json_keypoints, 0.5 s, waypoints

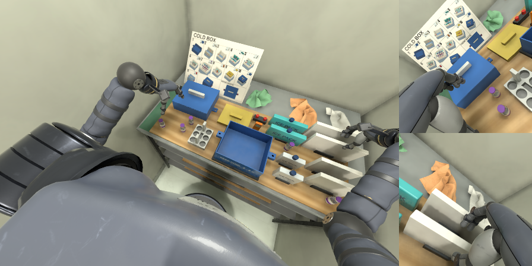R 632 -398 149, 0 0 -100, 100 1 0, 47, tips 15 15 124, 24 77 125, 6 78 125, -10 40 66, -22 39 60. L 421 318 225, 0 0 -100, -98 17 0, 96, tips 15 12 123, 21 -106 124, 4 -106 125, -13 -107 122, -28 -104 102. Base. Camera 109 30 684, 44 23 -87, 45 -89 0
{"right": {"points": [632.1, -398.0, 268.6, 598.8, -398.3, 148.6, 665.6, -397.6, 148.7], "thumb": [15.2, 15.3, 124.4], "index": [23.8, 76.7, 125.4], "middle": [5.8, 77.6, 125.4], "ring": [-10.0, 40.0, 66.1], "little": [-21.5, 39.3, 59.6]}, "left": {"points": [420.8, 317.8, 344.9, 363.4, 328.2, 225.1, 477.6, 308.0, 224.7], "thumb": [15.0, 12.0, 123.1], "index": [21.1, -105.7, 124.2], "middle": [4.0, -106.2, 125.3], "ring": [-12.6, -106.9, 121.5], "little": [-28.2, -104.4, 102.2]}, "base": [0.0, 0.0, 0.000]}

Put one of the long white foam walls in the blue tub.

{"right": {"points": [634.2, -396.3, 240.4, 608.9, -396.6, 120.3, 659.7, -396.1, 120.4], "thumb": [15.2, 23.8, 124.5], "index": [23.4, 68.6, 125.6], "middle": [6.3, 69.0, 125.2], "ring": [-10.0, 40.5, 66.3], "little": [-21.4, 39.3, 59.5]}, "left": {"points": [421.0, 317.8, 344.9, 363.5, 328.2, 225.1, 477.8, 308.1, 224.7]}, "base": [0.1, 0.0, 0.000]}
